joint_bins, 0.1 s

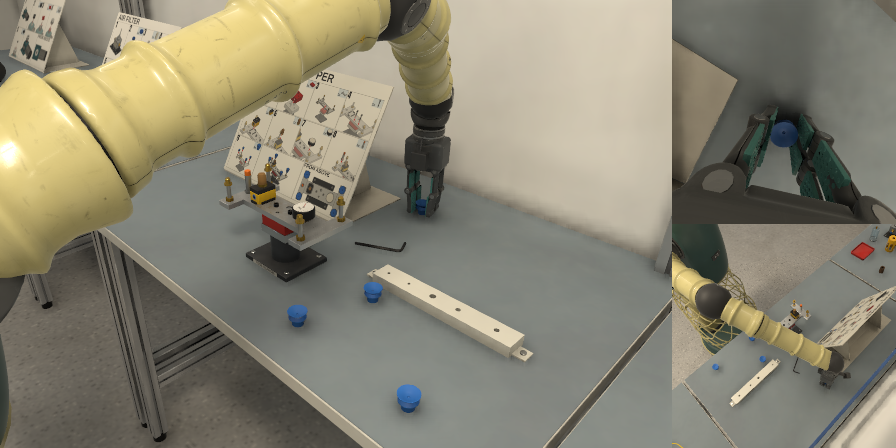R joints 109 16 24 59 -34 -56 14, 968 -266 27, 0 0 -100, 0 -100 0, 28. Torso joints 643. Camera -61 -647 576, 76 44 -48, 50 -87 -1

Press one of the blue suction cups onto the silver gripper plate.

131 129 127 132 128 128 128 0 128
